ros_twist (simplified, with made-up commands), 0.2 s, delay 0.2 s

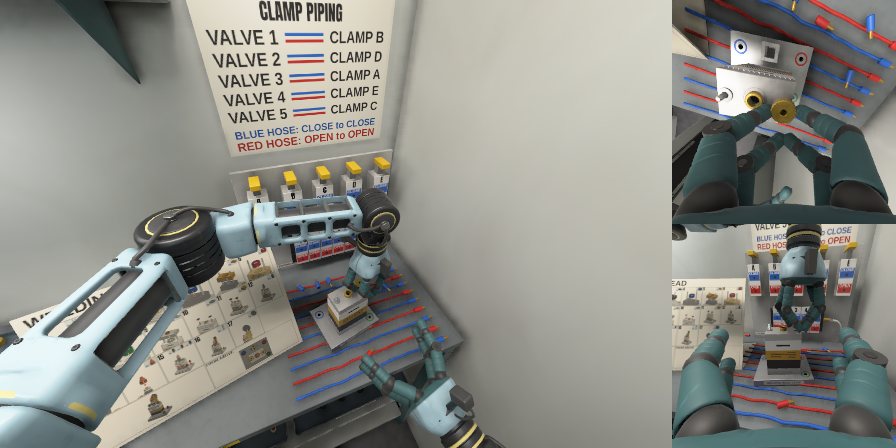R 356 -66 1011, 76 64 7, 64 -77 0, 112, tips 19 -66 131, 19 66 131, -19 66 131, -19 -66 131. L 485 -3 1007, 0 0 -100, 77 -63 0, 20, tips 19 18 130, 19 -19 131, -19 -5 131, -19 6 131. Base. Camera 136 12 1472, 77 12 -62, 16 -99 0

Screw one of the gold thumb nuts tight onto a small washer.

right_twist: {linear: {x: 0.000, y: 0.000, z: 0.000}, angular: {x: 0.00, y: 0.00, z: 0.00}}
right_gripper: {position: 0.112}
right_thumb: {thumb_x: 0.000, thumb_y: 0.000, thumb_z: 0.000}
right_index: {index_x: 0.000, index_y: 0.000, index_z: 0.000}
right_middle: {middle_x: 0.000, middle_y: 0.000, middle_z: 0.000}
right_ring: {ring_x: 0.000, ring_y: 0.000, ring_z: 0.000}
left_twist: {linear: {x: -0.010, y: 0.009, z: -0.005}, angular: {x: -0.01, y: 0.00, z: -0.67}}
left_gripper: {position: 0.005}
left_thumb: {thumb_x: 0.000, thumb_y: 0.000, thumb_z: 0.000}
left_index: {index_x: 0.000, index_y: 0.000, index_z: 0.000}
left_middle: {middle_x: 0.000, middle_y: 0.000, middle_z: 0.000}
left_ring: {ring_x: 0.000, ring_y: 0.000, ring_z: 0.000}
cmd_vel: {linear: {x: 0.000, y: 0.000}, angular: {z: 0.00}}
